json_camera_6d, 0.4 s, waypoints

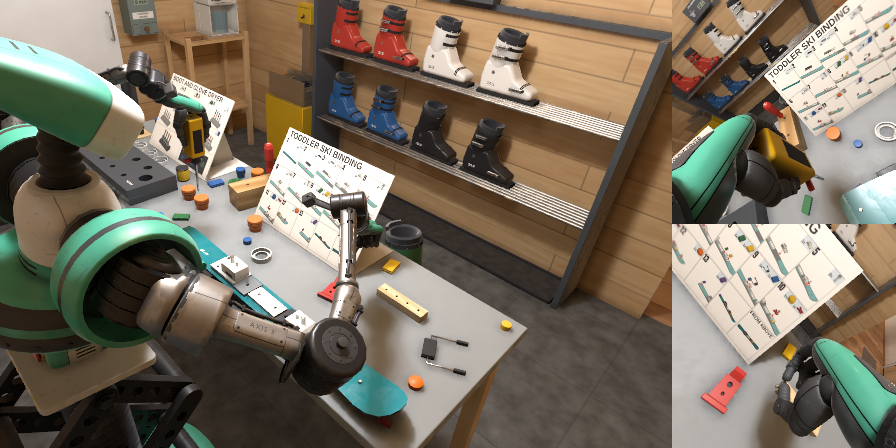R 45 76 1121, -6 85 53, 43 -45 78, 0, tips 18 39 105, 18 59 107, 6 44 65, -10 42 57, -22 41 52. L -373 -222 1219, -6 83 56, -71 36 -61, 36, tips 15 -21 124, 21 -72 125, 4 -72 125, -12 -63 121, -28 -68 109. Base. Camera 817, 5 -83 -55
{"right": {"position": [0.045, 0.076, 1.121], "rotation": [-0.898, -0.280, 0.339, 0.434, -0.454, 0.778], "gripper": 0.000, "thumb": [0.018, 0.039, 0.105], "index": [0.018, 0.059, 0.107], "middle": [0.006, 0.044, 0.065], "ring": [-0.010, 0.042, 0.057], "little": [-0.022, 0.041, 0.052]}, "left": {"position": [-0.373, -0.222, 1.219], "rotation": [0.702, 0.430, -0.568, -0.710, 0.360, -0.605], "gripper": 0.036, "thumb": [0.015, -0.021, 0.124], "index": [0.021, -0.072, 0.125], "middle": [0.004, -0.072, 0.125], "ring": [-0.012, -0.063, 0.121], "little": [-0.028, -0.068, 0.109]}, "base": [0.000, 0.000, 0.000]}

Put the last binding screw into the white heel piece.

{"right": {"position": [-0.116, 0.056, 1.139], "rotation": [-0.982, -0.141, 0.126, 0.181, -0.508, 0.842], "gripper": 0.000, "thumb": [0.018, 0.041, 0.104], "index": [0.018, 0.056, 0.106], "middle": [0.006, 0.044, 0.065], "ring": [-0.011, 0.042, 0.057], "little": [-0.021, 0.041, 0.052]}, "left": {"position": [-0.373, -0.223, 1.218], "rotation": [0.702, 0.430, -0.568, -0.710, 0.361, -0.605], "gripper": 0.020, "thumb": [0.018, -0.057, 0.112], "index": [0.021, -0.049, 0.117], "middle": [0.004, -0.059, 0.121], "ring": [-0.012, -0.062, 0.120], "little": [-0.028, -0.067, 0.109]}, "base": [0.000, 0.000, 0.001]}
